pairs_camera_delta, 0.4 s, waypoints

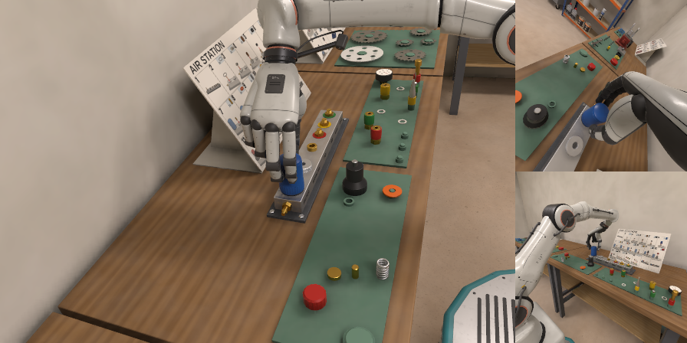R 64 -18 862, 11 80 59, -26 60 -76, 56, tips 21 28 176, 34 105 178, 9 105 178, -14 58 94, -30 56 84. Base. Camera 598, -13 -80 -58

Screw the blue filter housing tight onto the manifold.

position x=-1 y=+1 z=-1 rotation rx=-2.3 ry=-10.9 rz=-9.1 grip=-12 thumb thumb_x=+0 thumb_y=+5 thumb_z=+0 index index_x=+0 index_y=-7 index_z=+0 middle middle_x=+0 middle_y=-7 middle_z=+0 ring ring_x=+0 ring_y=+0 ring_z=-1 little little_x=+0 little_y=+0 little_z=+0 | base forward=+0 left=+0 turn_left=+0.0
